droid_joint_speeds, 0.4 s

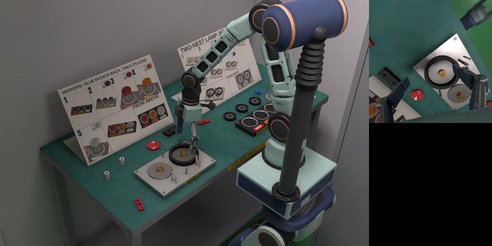R joints -1 16 19 130 -1 31 -47, 376 140 939, 3 10 -99, -92 38 1, 125. Torso joints 372. Base. Camera -610 1094 2055, 58 -56 -60, -69 -72 1

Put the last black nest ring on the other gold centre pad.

[1.12, -0.17, 0.10, 0.20, 0.79, -0.03, -1.48, 0.09, 0.000, 0.000, 0.000, 0.000]
